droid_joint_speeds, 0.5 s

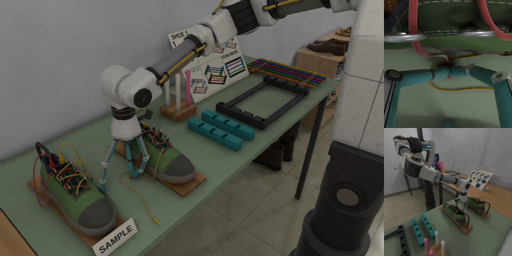R joints 72 12 -108 85 73 -68 -65, 546 46 813, 1 0 -100, -81 58 -1, 61, tips 0 -4 199, 4 4 199, -87 50 198. Torso joints 482. Camera -10 487 1419, 51 -67 -54, -80 -61 1

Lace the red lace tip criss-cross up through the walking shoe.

[0.03, 0.01, 0.02, 0.04, 0.02, -0.03, 0.01, 0.66, 0.000, 0.000, 0.000, 0.000, 0.000, 0.000, 0.000, 0.000, 0.000, 0.000]
